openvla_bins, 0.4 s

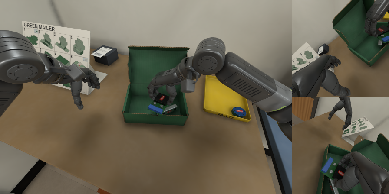R 56 8 483, 1 68 73, -89 -33 32, 43, tips 15 17 124, 21 74 126, 4 75 125, -13 74 122, -28 81 109. L -196 -7 443, 0 69 73, -26 70 -67, 83, tips 15 2 124, 21 -96 125, 4 -96 125, -12 -97 121, -28 -97 106. Base. Head 0 37. Camera 1261, 0 -69 -73

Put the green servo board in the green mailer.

110 128 195 131 130 126 75 128 128 128 128 128 128 128 128 128 128 128 128 128 127 128 128 128 128 128 128 128 221 128 128 128 128 128 128 128 128 128 128 128 128 128 128 128 128 128 128 128 128
